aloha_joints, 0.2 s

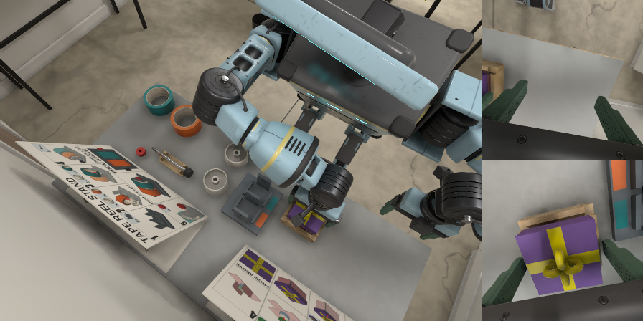R joints 143 -1 -102 96 -72 77 93, 413 83 874, 0 0 -100, -2 -100 0, 106. L joints 132 70 -71 138 113 -105 71, 336 283 952, 0 0 -100, 2 100 0, 94. Torso joints 305. Base. Camera 682 40 1644, -34 -24 -91, -56 83 -1
[2.300, 1.216, -1.238, 2.415, 1.965, -1.835, 1.243, 0.85, 2.491, -0.010, -1.773, 1.674, -1.256, 1.344, 1.629, 0.97, 0.305, 0.000, 0.000, 0.000]

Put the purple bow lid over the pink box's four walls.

[2.300, 1.216, -1.238, 2.415, 1.965, -1.835, 1.243, 0.85, 2.505, -0.007, -1.758, 1.669, -1.240, 1.361, 1.624, 0.97, 0.305, 0.000, 0.000, 0.000]
